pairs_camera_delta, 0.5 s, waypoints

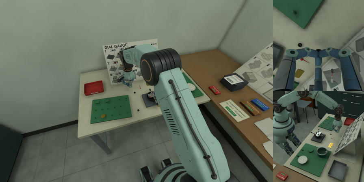R -56 -44 832, 1 65 76, -35 -71 61, 3, tips 0 -9 133, 8 5 133, -8 5 134. Base. Head -17 50. Camera 649, 0 -64 -77

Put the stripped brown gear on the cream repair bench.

position x=+0 y=+22 z=+26 rotation rx=-0.2 ry=+0.0 rz=+0.5 grip=-3 thumb thumb_x=+0 thumb_y=+2 thumb_z=-2 index index_x=-3 index_y=-2 index_z=-2 middle middle_x=+5 middle_y=-1 middle_z=-2 | base forward=+0 left=+0 turn_left=+0.0 | head pan=+0.0 tilt=-0.3
